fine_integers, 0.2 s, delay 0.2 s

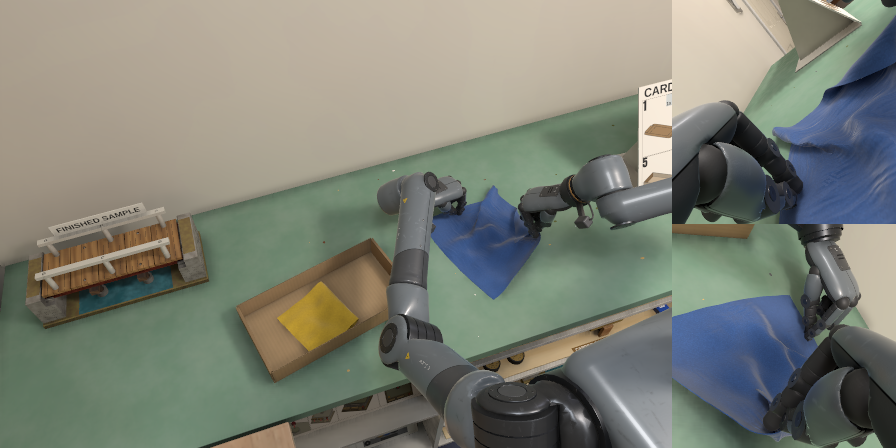R 486 -159 77, -7 -6 -100, 83 55 -9, 0, tips 11 49 121, 23 40 121, 6 46 65, -14 43 56. L 652 -68 17, 6 -34 -94, -16 92 -35, 0, tips 15 -45 123, 24 -52 125, 6 -45 63, -14 -43 56. Camera -50 464 1027, 60 -19 -77, -38 -92 -7
48610,-15853,7668,-14658,-27405,1251,0,1123,4881,12125,2290,4009,12089,560,4589,6472,-1355,4269,5612,65215,-6792,1705,-2685,30502,-5480,0,1455,-4533,12308,2390,-5196,12515,560,-4499,6341,-1360,-4328,5639

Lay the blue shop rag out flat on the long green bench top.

47902,-16336,7818,-18368,-25211,644,0,1826,5951,11748,2255,3201,11609,560,4528,6422,-1345,4273,5604,65248,-6796,1515,-2702,30515,-5454,25,1796,-5231,12091,2382,-4302,12176,560,-4485,6355,-1349,-4332,5630
